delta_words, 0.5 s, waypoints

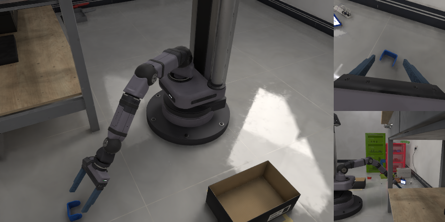R -353 1000 605, -53 74 -41, -62 0 79, 104. Camera 1073, 0 66 76, 100 0 0

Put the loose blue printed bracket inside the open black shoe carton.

R left 30 down 43 near 24 ccw 1
